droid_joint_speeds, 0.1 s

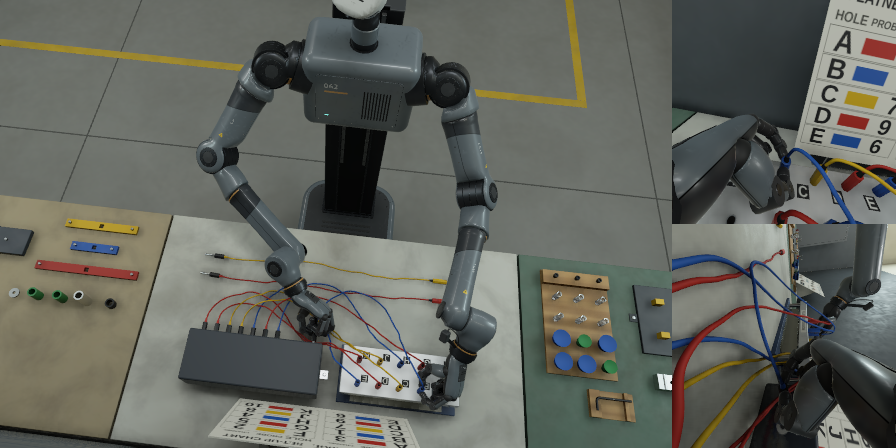R joints 31 37 -59 88 10 -15 -14, 650 -37 39, 76 1 -65, 12 98 16, 1, tips 16 33 107, 25 56 110, 6 45 63, -14 43 57. L joints 37 31 -18 66 51 -46 48, 765 241 107, 20 -67 -71, -92 -38 10, 2, tips 17 -33 107, 25 -57 109, 6 -45 63, -14 -43 57. Torso joints 730. Base. Camera 965 23 1394, -44 -3 -90, -12 99 3

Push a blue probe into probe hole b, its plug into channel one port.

[0.08, -0.01, -0.04, -0.10, 0.07, 0.05, -0.01, 1.00, 0.000, 0.000, 0.000, 0.000, 0.000, 0.000, 0.000, 0.000, 0.000, 0.000, 0.000, 0.000, 0.05, -0.03, -0.02, -0.11, 0.02, 0.04, -0.04, 1.00, 0.000, 0.000, 0.000, 0.000, 0.000, 0.000, 0.000, 0.000, 0.000, 0.000, 0.000, 0.000, 0.000, 0.000, 0.000, 0.00]
